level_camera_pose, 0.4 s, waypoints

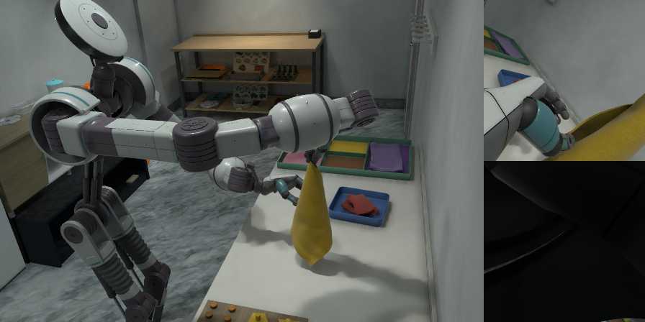R 171 623 1223, -13 98 16, -60 -20 77, 0, tips 19 48 153, 30 59 154, 7 60 154. L 164 823 1289, 62 31 -73, -76 0 -65, 30, tips 21 -33 153, 30 -83 155, 6 -83 155. Base. Camera 1024, -3 45 89, 100 7 0
R543656556487598516440480577000t500500500i500500500m500500500 L541706572562531427424500435030t500500500i500500500m500500500 B500500500

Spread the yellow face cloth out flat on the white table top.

R543656556487598516439480577000t507532486i498480491m500490494 L544708567562531428424500435031m500500499
